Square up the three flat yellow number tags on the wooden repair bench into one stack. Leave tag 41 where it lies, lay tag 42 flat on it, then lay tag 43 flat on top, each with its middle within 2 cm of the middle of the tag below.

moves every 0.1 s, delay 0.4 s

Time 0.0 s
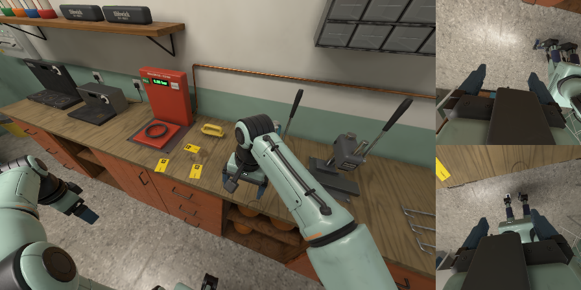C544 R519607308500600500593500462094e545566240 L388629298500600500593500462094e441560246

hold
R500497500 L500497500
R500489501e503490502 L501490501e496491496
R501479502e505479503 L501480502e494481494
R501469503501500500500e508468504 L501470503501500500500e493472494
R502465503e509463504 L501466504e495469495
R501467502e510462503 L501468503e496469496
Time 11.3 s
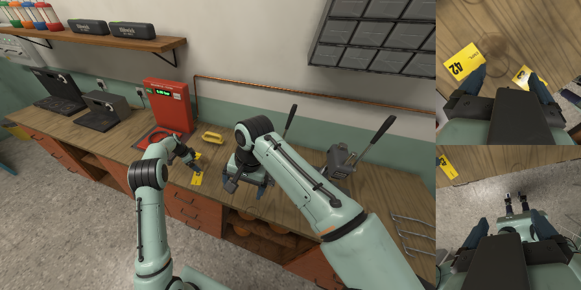C544 R519608308500600500593500462094e551564242 L470674384540591513530500405094e451589309

L500510495
L500508499
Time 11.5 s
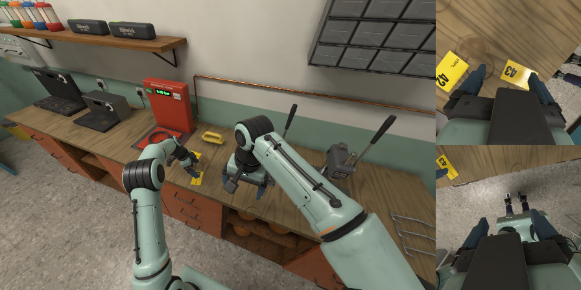C544 R519608308500600500593500462094e551564242 L472675376542591504507501400094e449587307

hold
hold
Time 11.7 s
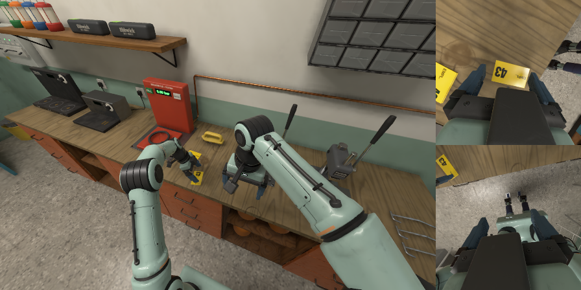C544 R519608308500600500593500462094e551564242 L473676371542591497493500400094e449587307

hold
L500500500
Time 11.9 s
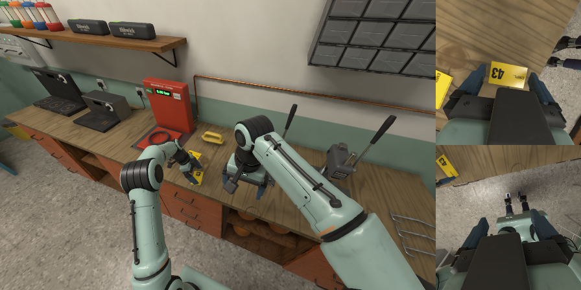C544 R519608308500600500593500462094e551564242 L473678370542591495489500401094e449587307

hold
hold
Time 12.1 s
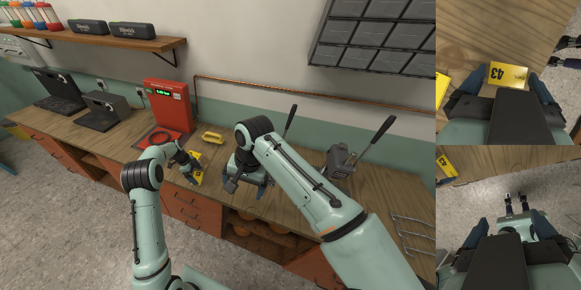C544 R519608308500600500593500462094e551564242 L473679370542591495489500401094e449588308

L502502499
L503505498
L503508498
L502509499e504502503
L501507499
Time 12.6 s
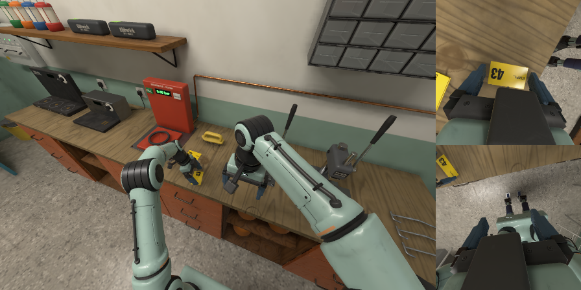C544 R519608308500600500593500462094e551564242 L473679370542591495489500401094e449588308

hold
L500503500
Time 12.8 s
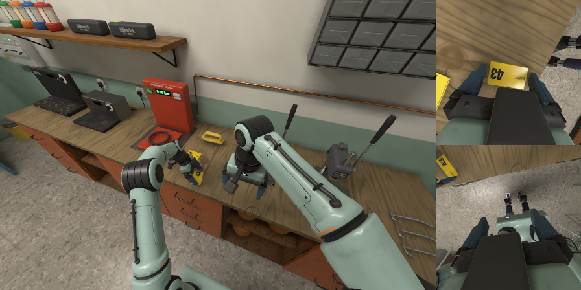C544 R519608308500600500593500462094e551564242 L474679369542591495489500401094e449588308

hold
hold
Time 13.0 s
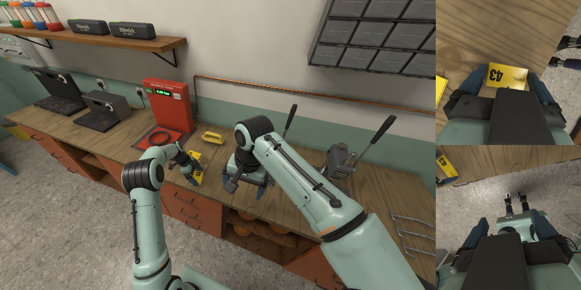C544 R519608308500600500593500462094e551564242 L474681369542591495489500401094e449588308

L500501500500501500481
hold
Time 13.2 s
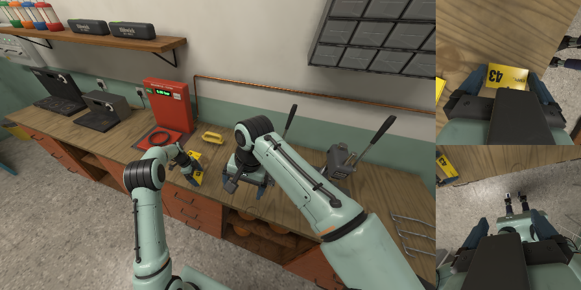C544 R519608308500600500593500462094e551564242 L474682369542591495489500401094e450588309

hold
hold
hold
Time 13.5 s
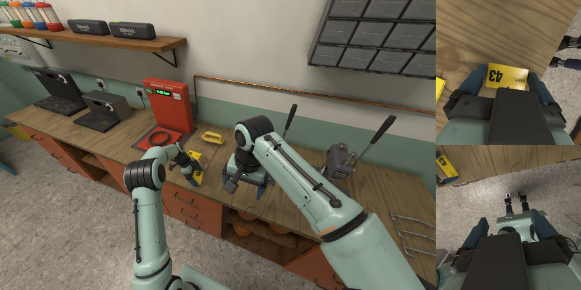C544 R519608308500600500593500462094e551564242 L474682369542591495489500401094e450589309

hold
L500496500
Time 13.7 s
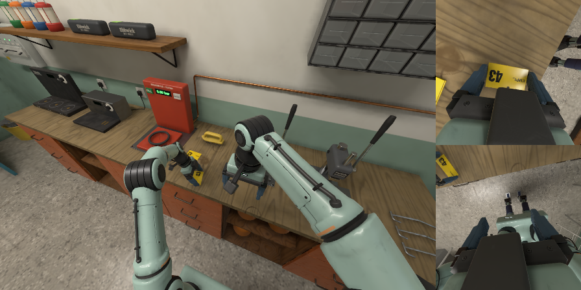C544 R519608308500600500593500462094e551564242 L474682369542591495488500401089e450589309

L500490501500499500500
L499484507500493499500
L497480516500485500500
L494481528500475500500
L492483538500468500500
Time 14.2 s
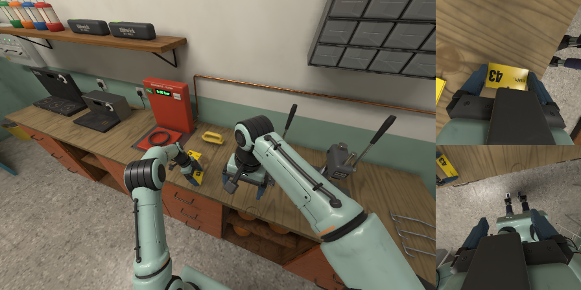C544 R519608308500600500593500462094e551564242 L474682369542591495488500401089e450589309

L490486546500464500500
L489488550501462500500
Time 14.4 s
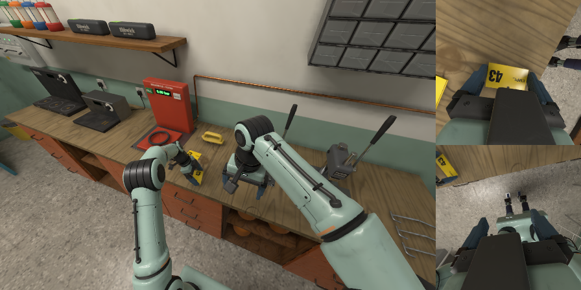C544 R519608308500600500593500462094e551564242 L474680369542591495489500401089e450588308

L488490553501461500500
L488492553501461500500
